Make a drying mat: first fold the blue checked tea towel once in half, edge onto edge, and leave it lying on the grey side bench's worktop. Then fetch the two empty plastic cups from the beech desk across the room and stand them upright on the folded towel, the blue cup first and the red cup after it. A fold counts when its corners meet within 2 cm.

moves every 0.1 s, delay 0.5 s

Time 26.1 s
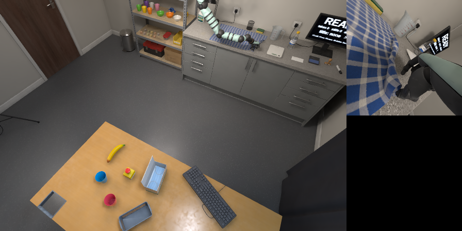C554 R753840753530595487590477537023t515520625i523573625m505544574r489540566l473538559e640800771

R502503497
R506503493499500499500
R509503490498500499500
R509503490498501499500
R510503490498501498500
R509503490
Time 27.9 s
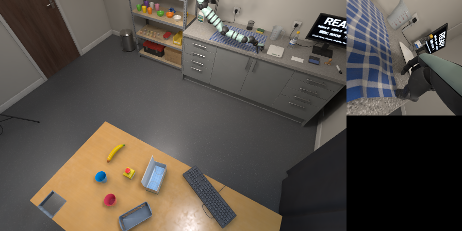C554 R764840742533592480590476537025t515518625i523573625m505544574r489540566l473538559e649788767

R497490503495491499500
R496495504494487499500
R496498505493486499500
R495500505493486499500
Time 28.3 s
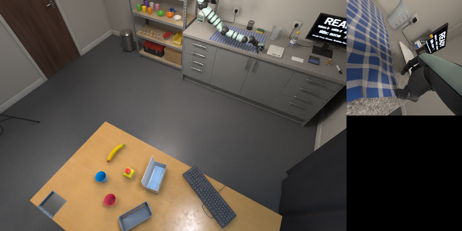C554 R764839742533592480590476537024t515519624i523573625m505544574r489540566l473538559e649788767

R494501507493485499500
R495500505493485498500
R496500505493486498500
R495500505493486499500
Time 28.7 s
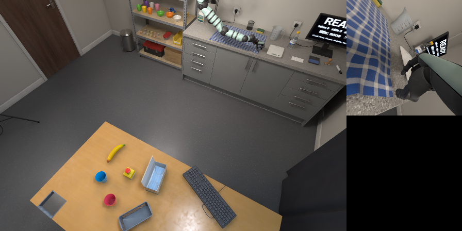C554 R762835743537590479584477549024t515519625i523573625m505544574r489540566l473538559e649788765

R495500505493487499500
R497506503495491500500
R498514503497495500500
R500515502499497500500
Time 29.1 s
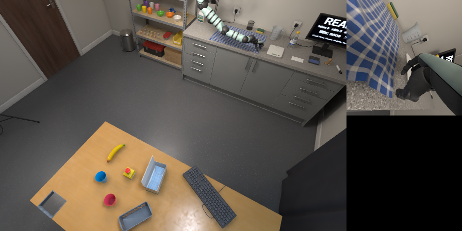C554 R761834745544587477570482569024t515519625i523573625m505544574r489540566l473538559e649785762

R499515500
R500509499
hold
hold
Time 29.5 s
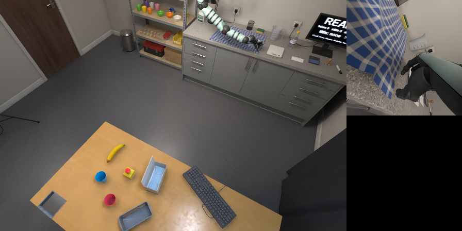C554 R759835747549584477557489582024t515519625i523573625m505544574r489540566l473538559e650781760

hold
R500501500
hold
hold
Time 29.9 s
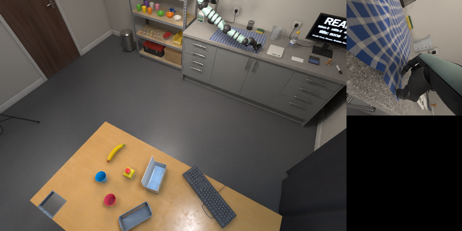C554 R759841748550584478554490583024t515519624i523573625m505544574r489540566l473538559e652779759

R500502500
Rt501500500
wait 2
Rt501502500i500499500
R500501502501501500500t501501500i500499500
R501501504501501499500t501507499i499494499m500500499r500500499l500500499
R501502505502501499500t502517497i499485497m500500497r500500497l500500498
R501502504502502499500t502517496i499485496l500500497
R501501504502502499500t503522493i498480493m500500497r500500497
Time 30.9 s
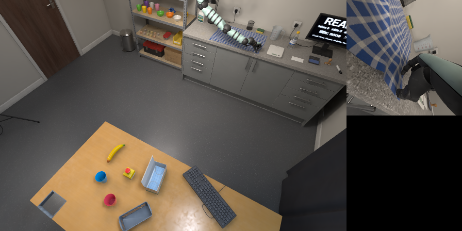C554 R759841747550584477554490583024t514520624i523573625m505544574r489540566l473538559e652779759

R501500504502502499500t501512497i499490497m500500497r500500497l500500498
R502500503503503498500t500503500i500498500m500500497l500500498
R502502503503504498500t500504500i500497500m500500497r500500497l500500498
R501502504t501506499i500494499m500500497l500500498
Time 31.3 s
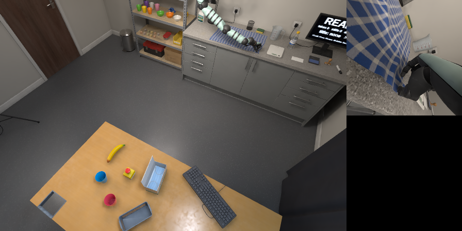C554 R759842749550584478556488582008t515530623i522563624m505544572r489540564l473538558e651781760

R502501504t501508498i499492498m500500497r500501497l500501498
R502502503t501511496i499490496m500500497l500501498
R501502502t502515495i499487495m500500497r500501498l500501498
Rt502517493i499484493m500501498r500501499
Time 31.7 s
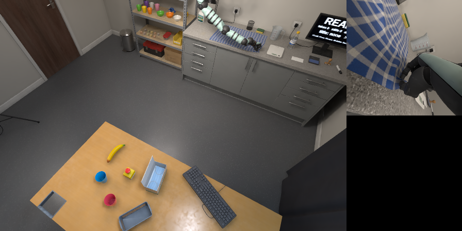C554 R760842751551583479559484579000t516540621i521555622m505544569r489540561l473538555e650784762

R500503501t503520492i499482491m500501498r500501499l500501499
Rt503521491i499481490r500502499
Rl500501499
R499503501
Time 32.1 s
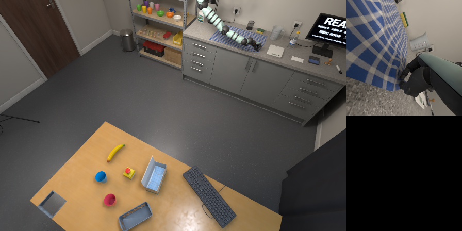C554 R761842752551583479560483578000t515540622i521553622m505544565r488541557l473539553e649785763

Rt503521491
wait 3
R499496504497499500500
R497490507493498499500
R496482511489497498500t504518493i499483492
R495477512487497497500t502510497i499491497
R493474515487498495500t502506498i499493498
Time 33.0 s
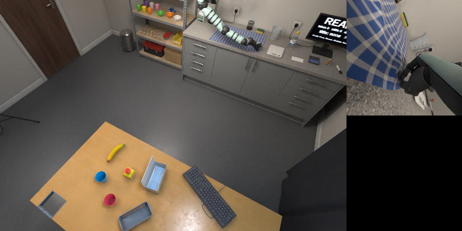C554 R761842752551583479560483578000t514541622i521553623m505545562r488543556l472540551e650785763

R489473518487498493500t502509497i499491497
R485472521488499490500
R483470523490500488500t503513495i499488495
R480471524491500486500t503516494i499486493
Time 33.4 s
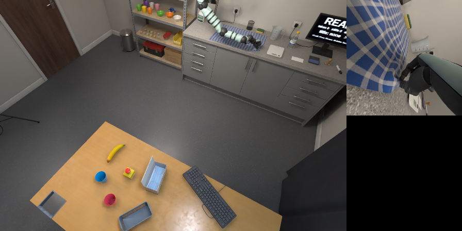C554 R759836755554579471557491582000t514541622i521553623m505545562r488543556l472540551e646792767

R479471524490500485500t504519493i499483492
R477474525490500486500t504521491i498481490
R476475526491499486500t504524489i498478488
R475477526491499486500
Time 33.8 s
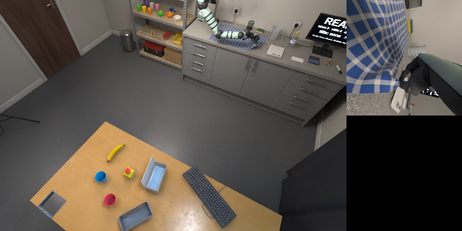C554 R754823763564565458555500584000t514540623i521553624m505545562r488543556l472540551e638804776

R473479527491499486500
R473480527491499486500
R473480526491499486500i498478488
R474480526491499486500
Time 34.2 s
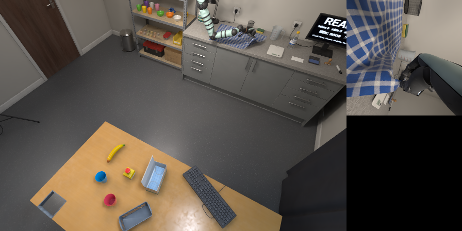C554 R745810774575544451554500584000t514541623i521553624m505545562r488543556l472540551e624816787

R475482525492499487500
R480485520494499489500
R486490514495500492500t506519492i499481490
R494494507t506516493i499483492
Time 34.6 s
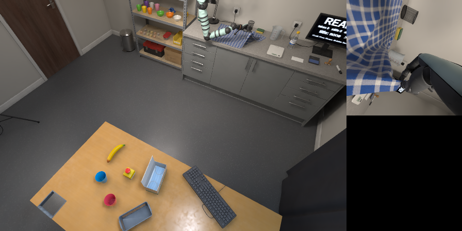C554 R733800785583520448553500585000t512543622i521552624m505545562r488543556l472540551e608823796

Rt504508497i499491496l500501500
Rt504508498i499491497
R500501500
hold
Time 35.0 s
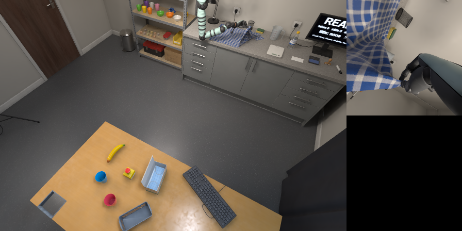C554 R723792795586500448552499586000t512543622i521552624m505545562r488543556l472540551e594826802

Rt504510497i499490496
hold
Rt505510497 B493498500
Ri499489496 B481494500
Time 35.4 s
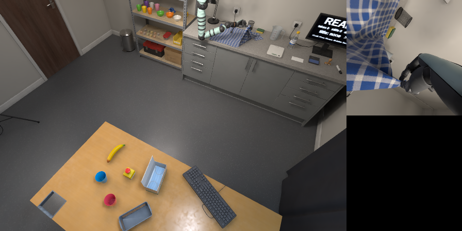C554 R722790796585497448552500585000t512542623i521553624m505545562r488543556l472541551e592826802

B469490500
B458486500
Rt505511496i499489495 B450484499
B444482499
B442481500
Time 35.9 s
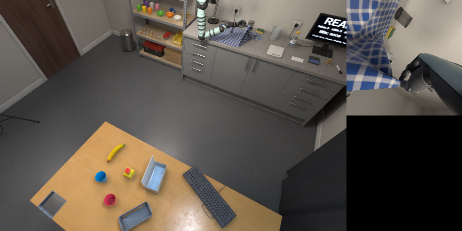C554 R721790796585497448552500585000t512542623i521553625m505545562r488543556l472541551e591826803

B443482500
B448484500
B456486500
B466489500
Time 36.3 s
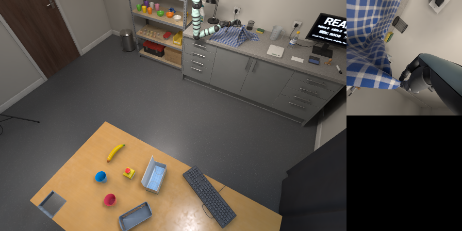C554 R703791800585497448552500585000t512542624i521552625m505545562r488543556l472541551e573826806

B477492499
B489497499
hold
hold
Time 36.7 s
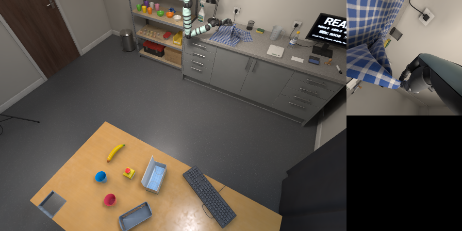C554 R677791805585497448552500585000t512542623i521552625m505545562r488543556l472541551e547826811

hold
hold
hold
hold
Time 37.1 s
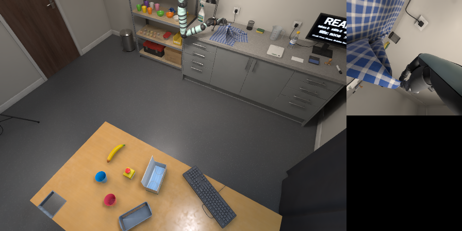C554 R665791807585497448552500585000t512542623i521552625m505545562r488543556l472541551e536826814

hold
hold
hold
R492504502
R482510505499499499500
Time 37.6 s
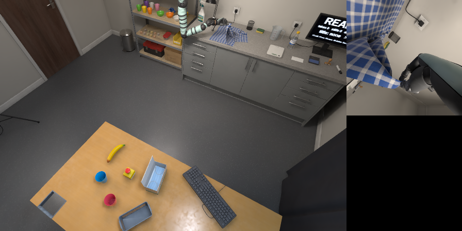C554 R666791807585497448552500585000t512542623i521552625m505545562r488543556l472541551e536826814

R471517508499498498500
R463522510499498497500
R459526511498498498500
R459529511498497498500
R462533509499496498500
R464536506500496499500
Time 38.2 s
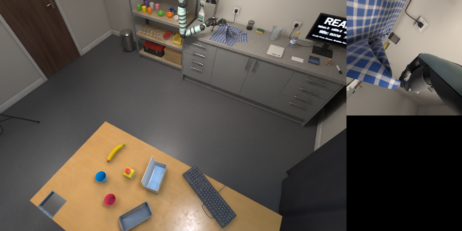C554 R662793808586497448552500586000t512542623i521552625m505545562r488543556l472541551e531827814

R469537505500495499500
R473536504500495500500
R480528502500496500500t505513496i499487495
R487519501500497500500t505511496i499489495
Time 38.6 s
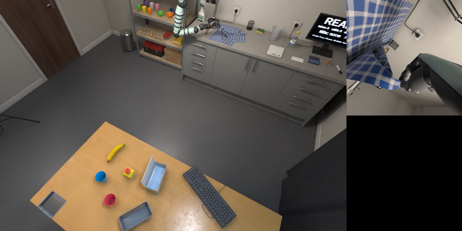C554 R645803813587492452548500587000t512542623i521552625m505545562r488543556l472541551e509825817

R494509500
R498503500t505512496
hold
Ri499488495
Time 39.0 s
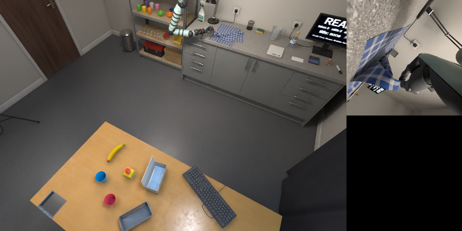C554 R631819815590491458542500591000t512542623i521552625m505545562r488543556l472541551e494820824

hold
hold
R498504501501499502500
R496510503502497505500
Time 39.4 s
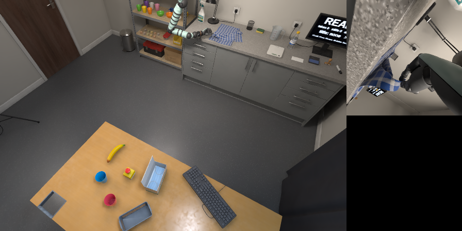C554 R627825816591491460540500592000t512542623i521553625m505545562r488543556l472541551e493819829

R493514505502496507500
R493516506503496508500
R493514506503497507500
R495510504502497506500
hold
R500501500
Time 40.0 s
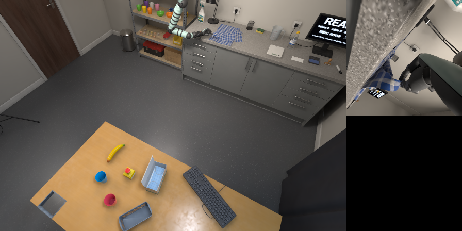C554 R627827816592495462538500593000t512542624i521553625m505545562r488543556l472541551e493819830

hold
hold
Rt505511496i499489495
Rt504503499i500496498m500500503r500499502l500499502
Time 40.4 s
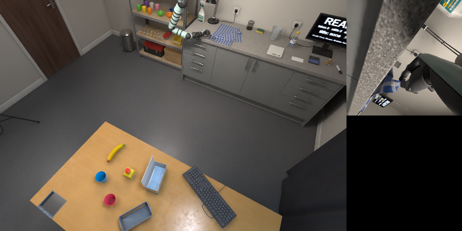C554 R624833819594506467533500594000t512542624i521552625m505545562r488543556l472541551e494819834

Rt504489500i501510500m500499506r500497506l500499504
Rt504479501i502519501m500499510r500498506l501497506
Rt502478501i502521501m500499508r500498507l500499505
Rt500486500i501512500m500500506r500499505l500499504
Rt500495500m500500502l500499503
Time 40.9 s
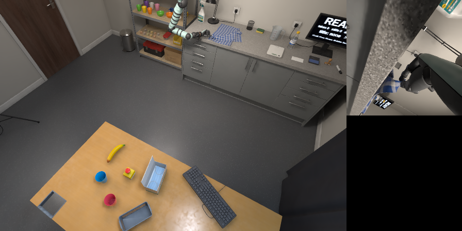C554 R624834819594507467533500595000t512542624i521552625m505545563r488543556l472541551e494819834

Rt500499500
hold
hold
hold
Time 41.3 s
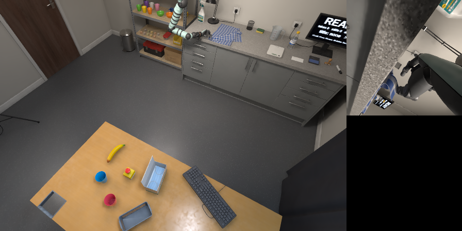C554 R624834819594507467533500595021t515522624i523572626m505543573r489540564l473538557e494819834

R499491501501501503500
R498482502503503507500
R499474503505505510500
R503470502506507512500
R515477498507509513500
R528486495508511512500
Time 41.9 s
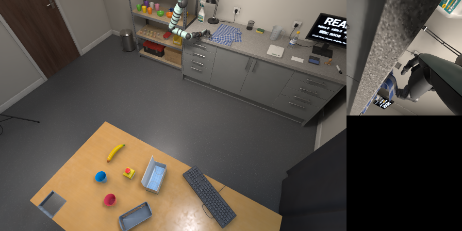C554 R624834819594507467533500595024t515519624i523573625m505543574r489540566l473537559e494819834

R537492493508512512500
R539496492508512512500
R540497491509512511500
R539497491509512511500
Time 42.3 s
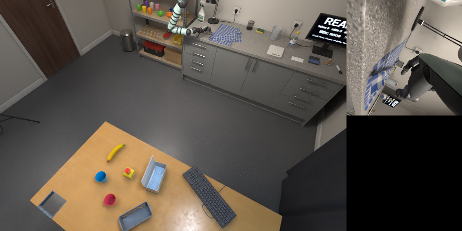C554 R623824819590523462539499592024t515519624i523573625m505543574r489540566l473537559e491819828

R538498491509511511500
R537498492510511511500
R535498492511511510500
R533499493512511509500
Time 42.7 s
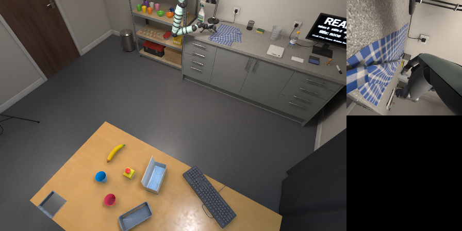C554 R638821816576544452555497584024t515519624i523573625m505543574r489540566l473537559e509825816

R531500492512511508500
R530500493512511507500
R528501493513511506500
R525501494514511505500
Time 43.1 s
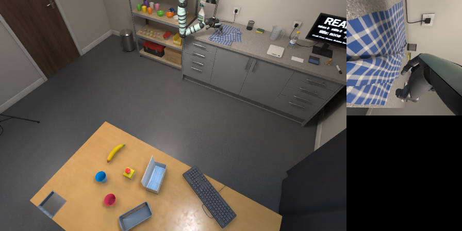C554 R654820812558563448569496572024t515519624i523573625m505543574r489540566l473537559e535827815

R522502494514511505500
R522503495515510504500
R522503495515510504500
R521504494515511504500
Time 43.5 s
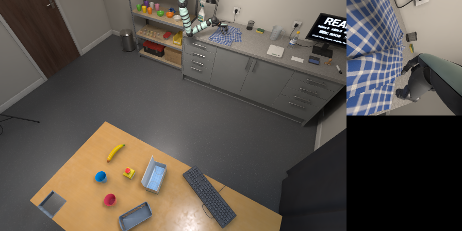C554 R667821810540578453581494559024t515519624i523573625m505543574r489540566l473537559e556822816

R522504496515510504500
R521504496516510504500
R521503494516511503500
R521504495515511503500
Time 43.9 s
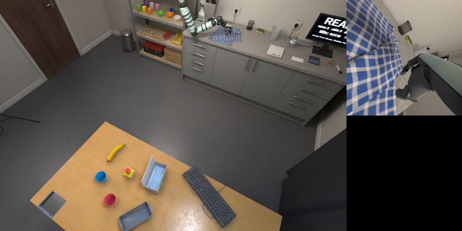C554 R678822808527590465590489543024t515519624i523573625m505543574r489540566l473537559e569817813

R521504496515510504500
R522503494515510504500
R521503494515510504500
R520504495515511504500
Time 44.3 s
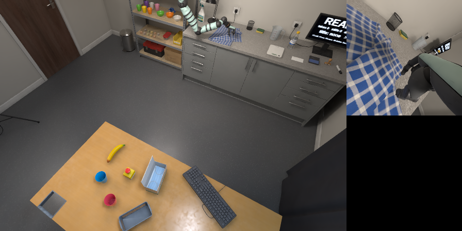C554 R687824806516597483596488525024t515519624i523573625m505543574r489540566l473537559e580810806

R521504495515511503500
R520504495514510503500
R519504494514510504500
R519504494513510503500
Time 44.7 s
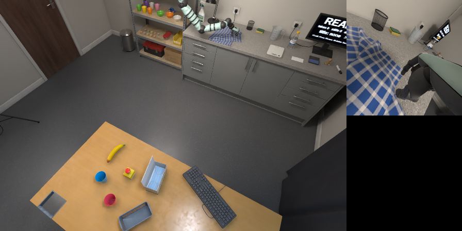C554 R696826805509600504599491507024t515519624i523573625m505543574r489540566l473537559e590802801

R514503496510507502500
R508502498507505502500
R505500499
hold
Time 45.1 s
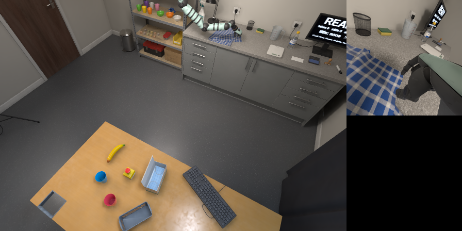C554 R705828803505597525599497490024t515519624i523573625m505543574r489540566l473537559e597793797

R500500500
hold
hold
hold
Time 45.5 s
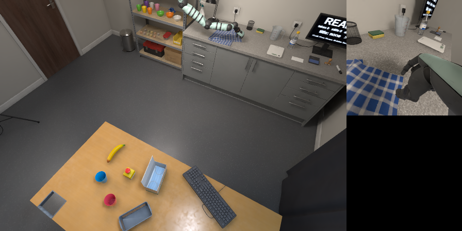C554 R711829802504592540598505479024t515519624i523573625m505543574r489540566l473537559e603784793

hold
R501500500
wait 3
R502510503
R505519505
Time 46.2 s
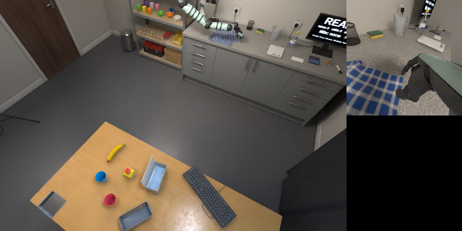C554 R712829802505592540597505478024t515519624i523573625m505543574r489540566l473537559e603784793

R504522505501500500500
R503520503
R501518501
R500514500
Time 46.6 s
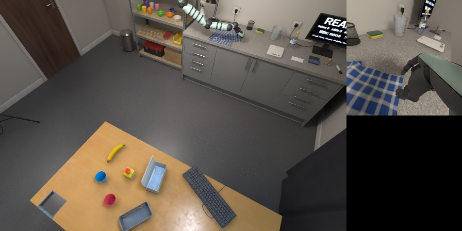C554 R712829802505592540597505478024t515519624i523573625m505543574r489540566l473537559e603783793

R500508499
hold
hold
hold
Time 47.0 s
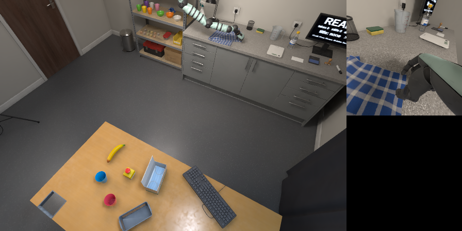C554 R714839804504591541597505478024t515519624i523573625m505543574r489540566l473537559e605782795

hold
R500501500
hold
R500501500
R500501500
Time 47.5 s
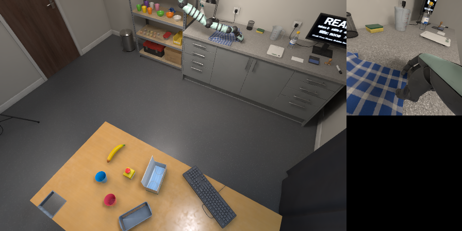C554 R714842804505591541597505478024t515519624i523573625m505543574r489540566l473537559e605782795

hold
hold
hold
R500501500
R500502500
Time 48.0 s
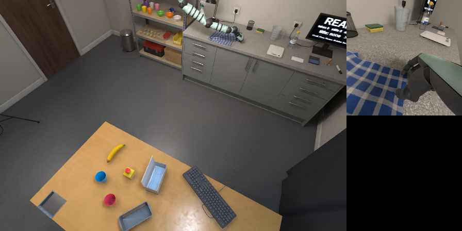C554 R714842804505591541597505478024t515519624i523573625m505543574r489540566l473537559e605782795

hold
Rt499501500
hold
Rt499502500
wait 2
R498502501t500504500i500498501
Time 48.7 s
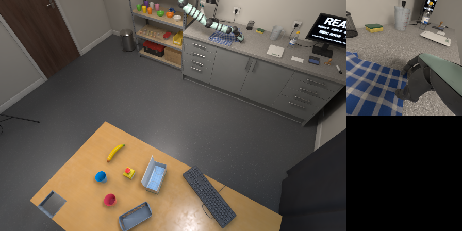C554 R714842804505591541597505478024t515519625i523573625m505543574r489540566l473537559e605782795

R497502501500501500500i500498500
R496502501500502500500t501515497i499488497m500500498r500501498l500501498
R495502501500503500500t501524493i498478493m500500497r500500497l500500497
R495502501500503501500t501525492i498478492m500500497r500500497
R495502501500503501500t501514496i499488496m500500497r500500497l500500498
R496500501500504501500t500501501i500500502m500500497r500500497l500500498
R495501501500505501500t500498502i500502502m500500497r500500497l500500498
R496502501500504501500t500500501i500500501m500500497r500501497l500500498
